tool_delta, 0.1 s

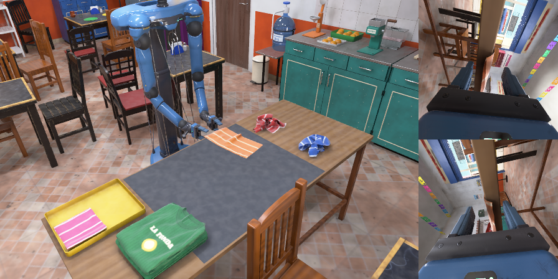R -59 1182 1809, 77 0 -64, 0 100 1, 64. L 37 1182 1893, 51 0 -86, 0 -100 0, 64. Base. Camera 1981, -2 56 83, 100 3 0

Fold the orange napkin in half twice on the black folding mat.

R500499503500500500496 L501501503500500500496 B500500500
